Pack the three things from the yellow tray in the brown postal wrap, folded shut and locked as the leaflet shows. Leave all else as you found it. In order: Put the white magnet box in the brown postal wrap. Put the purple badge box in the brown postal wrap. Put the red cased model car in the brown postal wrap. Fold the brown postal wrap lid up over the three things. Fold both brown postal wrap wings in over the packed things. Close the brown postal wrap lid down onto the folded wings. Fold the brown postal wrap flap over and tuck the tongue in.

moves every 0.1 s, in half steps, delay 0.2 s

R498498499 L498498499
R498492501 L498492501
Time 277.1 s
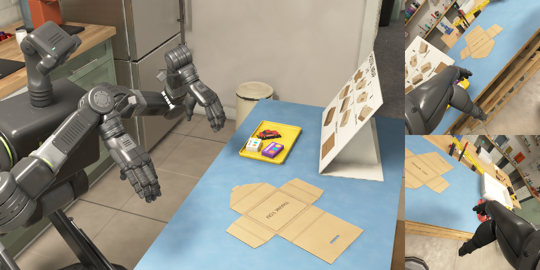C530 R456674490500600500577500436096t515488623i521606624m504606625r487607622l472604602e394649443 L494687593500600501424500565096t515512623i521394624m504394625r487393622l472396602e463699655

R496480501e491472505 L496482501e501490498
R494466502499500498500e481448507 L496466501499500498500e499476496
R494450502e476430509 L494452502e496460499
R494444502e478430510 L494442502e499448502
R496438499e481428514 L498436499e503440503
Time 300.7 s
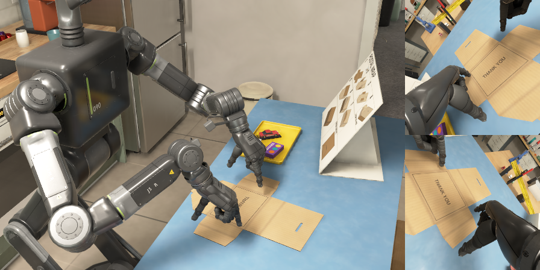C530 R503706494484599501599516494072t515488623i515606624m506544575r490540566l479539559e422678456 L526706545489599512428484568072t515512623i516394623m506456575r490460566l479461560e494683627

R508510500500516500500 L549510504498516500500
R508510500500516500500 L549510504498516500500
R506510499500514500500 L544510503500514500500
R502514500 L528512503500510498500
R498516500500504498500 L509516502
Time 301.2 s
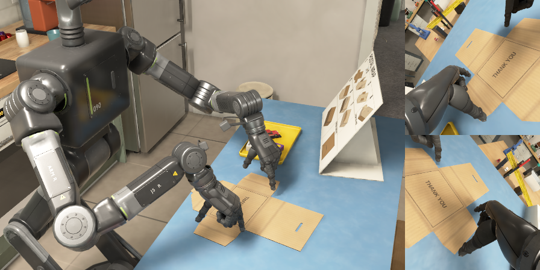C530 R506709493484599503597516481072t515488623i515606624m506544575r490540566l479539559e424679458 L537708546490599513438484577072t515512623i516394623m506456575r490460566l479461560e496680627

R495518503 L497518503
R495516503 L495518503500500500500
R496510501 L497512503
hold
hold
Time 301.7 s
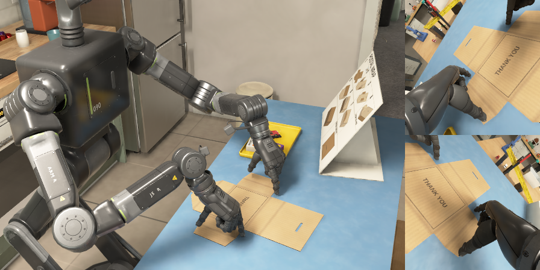C530 R505713494485599504596515478072t515488623i515606624m506544575r490540566l479539559e423681459 L540713547491599513440484579072t515512623i516394623m506456575r490460566l479461560e496680627

R498498500
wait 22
R496500501 L496500501
hold
R497500503 L497500503
hold
hold
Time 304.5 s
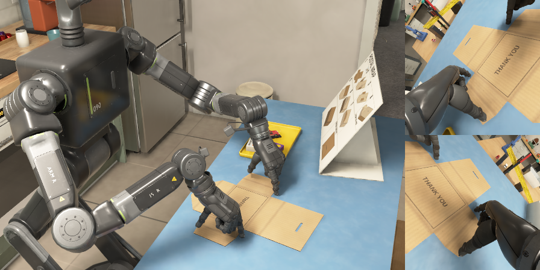C530 R505714494485599504596515478072t515488623i515606624m506544575r490540566l479539559e422682459 L539713547491599513440484579072t515512623i516394623m506456575r490460566l479461560e495681628

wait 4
Li499501500
Ri500499500
Li499502500
Li500503501
Li500504502
Li501506502
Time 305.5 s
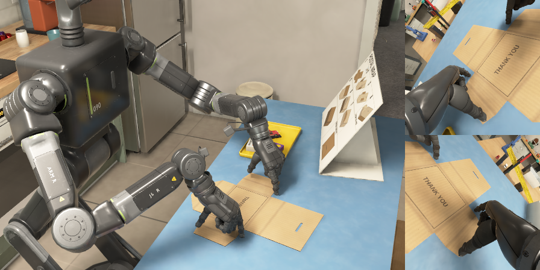C530 R505714494485599503596515478072t515488623i515606623m506544575r490540566l479539559e422682459 L539713547491599513440484579072t515512623i515395623m506456575r490460566l479461560e495681628

Li501507502
hold
Ri501498501 Li501505501
hold
Li500505501
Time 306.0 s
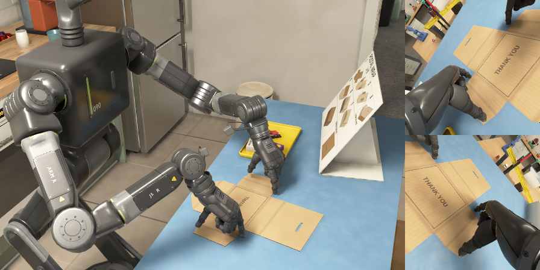C530 R505714494485599503596515478072t515488623i515606623m506544575r490540566l479539559e422682459 L539713547491599513440484579069t515512623i515400625m506456575r490460566l479461560e495681628

Ri500498500 Li500504501
Ri500497500 Li500504501
Ri500496501 Li500505501
Ri500496502
Ri500494502
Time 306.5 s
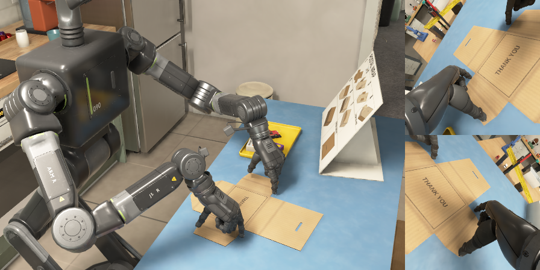C530 R505714494486599503597515478071t515488623i515605623m506544575r490540566l479539559e422682459 L540713547491599513440485579068t515512623i515402626m506456575r490460566l479461560e495681628

Ri500493502
R496500501 L497502503
R493500504i500495501 L491500504i501504501
R489500505500498502500i501495501 L485500508502498501500
R489500507500496502500 L482500511502496501500
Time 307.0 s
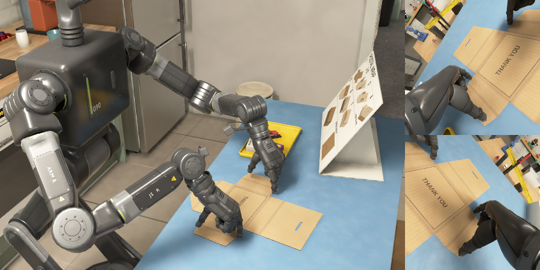C530 R505713494486599503597515478069t515488623i515600625m506544575r490540566l479539559e422682459 L539713547491599512440485579067t515512623i515404626m506456575r490460566l479461560e495681628

R491500504500494502500i501496501 L481500513500494500500
R493502504500492502500 L479500514500492500500
R493502504499492502500i501496501 L478500512500492502500i500502500
R495502503500492502500 L480500511502492501500i500501500
R495502503500492502500 L480500511502492501500
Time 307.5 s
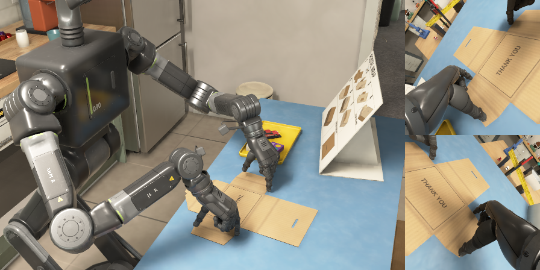C530 R504713495486599503597515483068t515488623i515598625m506544575r490540566l479539559e421682459 L535713549491599512437485576066t515512623i516406626m506456575r490460566l479461560e494682631

R495502503500492502500i501496501 L480500511502492500500
R493502504500492502500i501496501 L480500511500492500500
R493502504500490502500 L480500511500492502500i500501500
R495502503500490502500i501496501 L481500513500492502500
R495502505500492502500 L481500513502492500500
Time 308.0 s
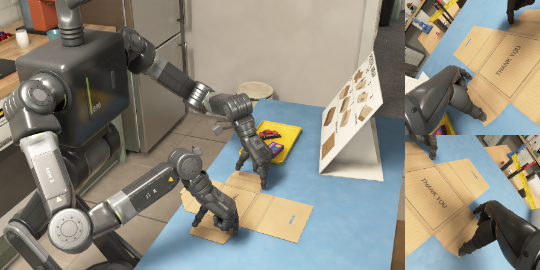C530 R503713495485599502598515489068t515488623i515597626m506544575r490540566l479539559e420681458 L531713552490599512432485571067t515512623i516405626m506456575r490460566l479461560e491684633

R497496503500492502500 L484494510500494500500i500502501
R500476498 L495474505i500503501
R502458491t500503501i501495501 L506456507500502502500t500497501i500502501
R498452490500498498500i499505499 L510450516500512500500t500498501i500493499
R487460491499498494500t500503501i499504499 L508458531498520499500t500496501i500493499
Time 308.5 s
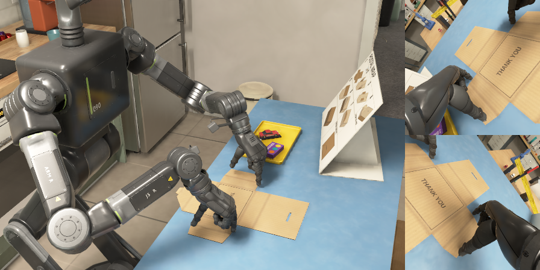C530 R503711495485599501599515495066t515488623i516593627m506544575r490540566l479539559e420680457 L528710554489599511428484568066t515512623i516406627m506456575r490460566l479461560e490684636

R478468493500496492500t500504501i499504499 L507464544496530499500
R472472495500494490500t500506500i500498499 L505468552496536499500t500495501i500502500
R469476493500494490500t500505500i500497499 L508470556494538500500t500492502i500506501m500500499r500499499
R471478491500494490500t500507500i500497500 L508470556494538500500t500499500i500497499r500499500
R471478491500494490500i500495500 L506470556494538500500t499497499i499497498
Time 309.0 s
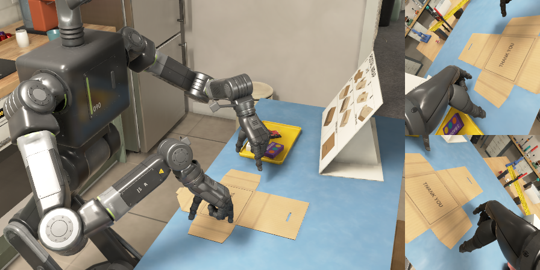C530 R499703493491600500600509498059t515495625i515595626m506544575r490540566l479539559e418678453 L530701563492599511445486582061t515506625i516404627m506456575r490460566l479461560e492678643

R471478491500494490500t500508500i500494500 L506472556496540499500
R473478490500494492500t500510500 L506476556496538499500t500497500m500500501
R474480488500496494500t500504500i500495500 L508482556494538500500t500497500
R476480485501498496500t500504500 L510492555494538500500i500496498
R475480483t500505500i500493500m500500499r500500499 L512498555494538500500t501500500i500494498
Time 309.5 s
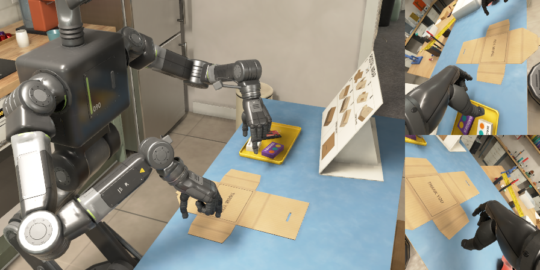C530 R493698490499600500600501502044t515507625i515588625m506544575r490540566l479539559e409676448 L532695577496600508474491596055t515501624i515407627m506456574r490460566l479461560e490671656

R478480485t500499500i500499500r499500500 L512500555496538499500t501487501i501506501m500500498r500500499l500499499
R480482484t499500500r500500501 L512500555496540499500t500499500i500494498m500500499r500501500l500499500
R479482483r500500501 L512500555496540499500t500502500i500495498
R479480481t500501500m500500501 L511502553494540500500i499492497m500500501r500500501l500500501
R477480483 L511502553496538499500i500495498
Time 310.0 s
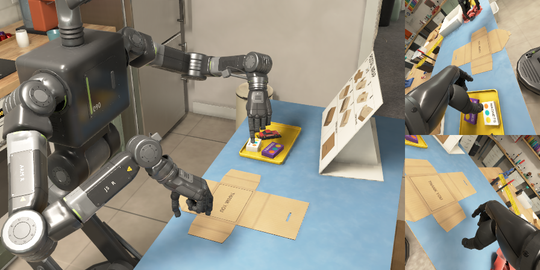C530 R488693487500600500600500503040t515508625i515584625m506544574r490540566l479539559e403672444 L535695590499600504507496600047t515494625i515409628m506456573r490460566l479461559e488666663

R480482486 L510500547496534499500i500495498
R487490491 L505498530498520499500i500495498
Lt500491500i500502500m500500499r500500499l500500499
Lt501473499i501521501m500500497r500500497l500500497
Lt502457493i502538497l501500497
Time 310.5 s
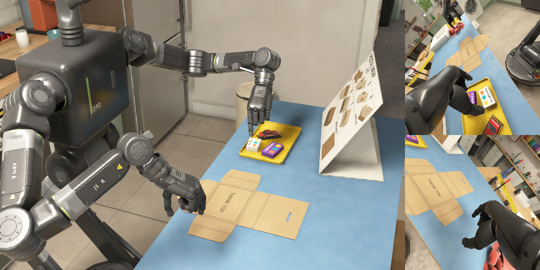C530 R484690484500600500600500503040t515509625i515584625m506544575r490540567l479539559e398669442 L537695600501600500532500595052t515499625i515407627m506456574r490460567l479461560e488664665

Lt499510499i499485497m500500501r500500501l501500501
Li499476497
Lt499503501i499501497l500500502
Lt500491500i500516498m500500501
L499510502t500494500i500508499
